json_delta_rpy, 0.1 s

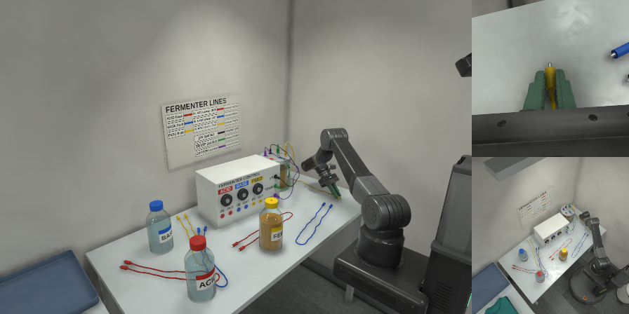R 444 -416 783, -70 12 -71, 17 98 0, 12. Base. Camera -232 960 1537, 70 -63 -33, -68 -73 -3

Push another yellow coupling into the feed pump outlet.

{"arm": {"position": {"x": -1.9, "y": 2.1, "z": 13.1}, "rotation": {"roll": 0.0, "pitch": -0.7, "yaw": 1.2}, "grip": 0.00}}
